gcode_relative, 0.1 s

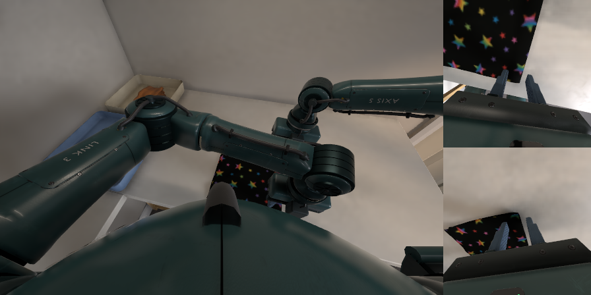R 409 -187 829, -7 9 -99, -25 -97 -7, 38. L 256 -150 828, 10 5 -99, -23 -97 -7, 38. Base. Head 0 52. Camera 105 0 1251, 62 0 -78, 0 -100 0

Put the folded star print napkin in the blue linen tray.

T1 G91 G1 X0.0 Y0.0 Z-3.4
T2 G91 G1 X0.3 Y-0.4 Z-3.4
